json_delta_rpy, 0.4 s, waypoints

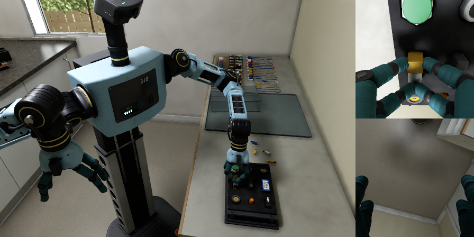R 329 -334 419, 0 0 -100, 57 82 0, 112, tips 19 -66 131, 19 66 131, -19 66 131, -19 -66 131. L 429 202 88, 14 -20 -97, 80 60 0, 14, tips 19 16 130, 19 -14 130, -19 -5 127, -19 6 127. Base. Camera 800 -414 881, -61 54 -58, 69 72 -5

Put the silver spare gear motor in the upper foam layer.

{"right": {"position": {"x": 0.0, "y": -0.2, "z": 0.0}, "index": {"index_x": 0.0, "index_y": -0.1, "index_z": 0.0}, "middle": {"middle_x": 0.0, "middle_y": -0.1, "middle_z": 0.0}, "ring": {"ring_x": 0.0, "ring_y": 0.1, "ring_z": 0.0}}, "left": {"position": {"x": -0.3, "y": -0.3, "z": -8.7}, "rotation": {"roll": 0.1, "pitch": -0.1, "yaw": 0.2}, "grip": 0.00, "thumb": {"thumb_x": 0.0, "thumb_y": -13.0, "thumb_z": -5.4}, "index": {"index_x": 0.0, "index_y": 21.9, "index_z": -10.6}, "middle": {"middle_x": 0.0, "middle_y": 10.4, "middle_z": -5.6}, "ring": {"ring_x": 0.0, "ring_y": -10.4, "ring_z": -5.7}}, "base": {"forward": -0.2, "left": 0.2, "turn_left": 0.0}}
